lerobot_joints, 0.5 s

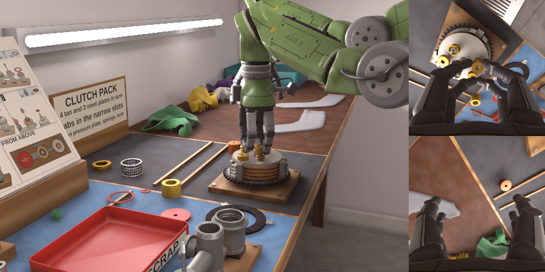R joints 22 -31 81 62 123 144 50, 414 -337 141, 0 0 -100, 63 78 0, 126, tips 18 -74 147, 18 74 146, -18 74 146, -18 -74 147. L joints -37 -26 68 65 54 -139 23, 371 -25 101, -1 0 -100, -39 92 0, 15, tips 20 16 146, 18 -15 145, -18 -5 142, -18 6 142. Torso joints 777. Base. Camera 248 833 391, 25 -92 -29, -96 -26 -1
{"right_j1.pos": 22.4, "right_j2.pos": -31.4, "right_j3.pos": 80.6, "right_j4.pos": 61.7, "right_j5.pos": 123.0, "right_j6.pos": 144.0, "right_j7.pos": 49.5, "right_grip.pos": 100, "right_thumb_x.pos": 18.0, "right_thumb_y.pos": -74.5, "right_thumb_z.pos": 146.9, "right_index_x.pos": 18.4, "right_index_y.pos": 74.2, "right_index_z.pos": 146.3, "right_middle_x.pos": -18.4, "right_middle_y.pos": 73.8, "right_middle_z.pos": 146.4, "right_ring_x.pos": -18.4, "right_ring_y.pos": -74.0, "right_ring_z.pos": 146.7, "left_j1.pos": -36.8, "left_j2.pos": -26.0, "left_j3.pos": 68.4, "left_j4.pos": 65.5, "left_j5.pos": 53.6, "left_j6.pos": -138.6, "left_j7.pos": 23.1, "left_grip.pos": 12, "left_thumb_x.pos": 19.7, "left_thumb_y.pos": 15.5, "left_thumb_z.pos": 145.9, "left_index_x.pos": 18.4, "left_index_y.pos": -15.0, "left_index_z.pos": 145.4, "left_middle_x.pos": -18.4, "left_middle_y.pos": -5.2, "left_middle_z.pos": 142.2, "left_ring_x.pos": -18.4, "left_ring_y.pos": 5.6, "left_ring_z.pos": 142.3, "t1.pos": 777.2, "forward.pos": 0.0, "left.pos": 0.0, "turn_left.pos": 0.0}

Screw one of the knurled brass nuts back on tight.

{"right_j1.pos": 22.4, "right_j2.pos": -31.2, "right_j3.pos": 80.6, "right_j4.pos": 61.6, "right_j5.pos": 123.0, "right_j6.pos": 144.0, "right_j7.pos": 49.6, "right_grip.pos": 100, "right_thumb_x.pos": 18.0, "right_thumb_y.pos": -74.4, "right_thumb_z.pos": 146.9, "right_index_x.pos": 18.4, "right_index_y.pos": 74.1, "right_index_z.pos": 146.4, "right_middle_x.pos": -18.4, "right_middle_y.pos": 73.1, "right_middle_z.pos": 147.0, "right_ring_x.pos": -18.4, "right_ring_y.pos": -73.8, "right_ring_z.pos": 146.9, "left_j1.pos": -36.2, "left_j2.pos": -25.6, "left_j3.pos": 68.4, "left_j4.pos": 65.3, "left_j5.pos": 53.3, "left_j6.pos": -138.8, "left_j7.pos": 22.7, "left_grip.pos": 12, "left_thumb_x.pos": 19.1, "left_thumb_y.pos": 16.1, "left_thumb_z.pos": 145.8, "left_index_x.pos": 18.4, "left_index_y.pos": -15.5, "left_index_z.pos": 145.3, "left_middle_x.pos": -18.4, "left_middle_y.pos": -7.4, "left_middle_z.pos": 142.3, "left_ring_x.pos": -18.4, "left_ring_y.pos": 7.8, "left_ring_z.pos": 142.3, "t1.pos": 777.2, "forward.pos": 0.1, "left.pos": 0.0, "turn_left.pos": 0.0}
